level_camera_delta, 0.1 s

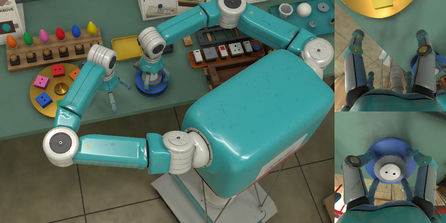R 5 1274 768, 1 100 1, 96 0 -29, 85, tips 0 -50 123, 50 0 123, 0 49 123, -50 0 123. L -141 1233 669, 1 100 -1, -33 1 94, 126, tips 0 73 123, 73 0 123, 0 -73 123, -73 0 123. Base. Camera 1331, 4 90 44, 100 -5 0

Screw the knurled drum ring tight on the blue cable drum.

R500500499499443500501t500500500i500500500m500501500r499500500 L500500500t500500500i500500500m500500500r500500500 B500500500
